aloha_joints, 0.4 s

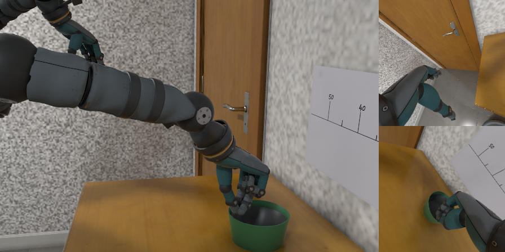R joints 64 117 -82 93 104 -34 -7, 296 -585 74, 3 -4 -100, 94 -33 4, 0, tips 17 43 123, 23 51 125, 7 46 123, -10 43 56, -22 42 51. L joints 127 6 -80 94 91 -100 89, 375 -76 307, 0 0 -100, -100 0 0, 96, tips 15 12 123, 21 -106 124, 4 -106 125, -13 -107 122, -28 -104 102. Torso joints 705. Camera -254 -854 351, 81 56 -20, 57 -82 1
[2.219, 0.103, -1.398, 1.646, 1.586, -1.743, 1.546, 1.00, 0.015, 0.012, 0.123, 0.021, -0.106, 0.124, 0.004, -0.106, 0.125, -0.013, -0.107, 0.122, -0.028, -0.104, 0.102, 1.112, 2.038, -1.432, 1.630, 1.813, -0.599, -0.120, 0.00, 0.017, 0.043, 0.123, 0.023, 0.051, 0.125, 0.007, 0.046, 0.123, -0.010, 0.043, 0.056, -0.022, 0.042, 0.051, 0.705]

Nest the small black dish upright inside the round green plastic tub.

[2.219, 0.102, -1.398, 1.646, 1.586, -1.743, 1.546, 1.00, 0.015, 0.012, 0.123, 0.021, -0.106, 0.124, 0.004, -0.106, 0.125, -0.013, -0.107, 0.122, -0.028, -0.104, 0.102, 1.112, 2.039, -1.420, 1.628, 1.814, -0.611, -0.120, 0.04, 0.015, 0.033, 0.124, 0.024, 0.059, 0.125, 0.007, 0.058, 0.125, -0.010, 0.041, 0.061, -0.021, 0.039, 0.055, 0.705]
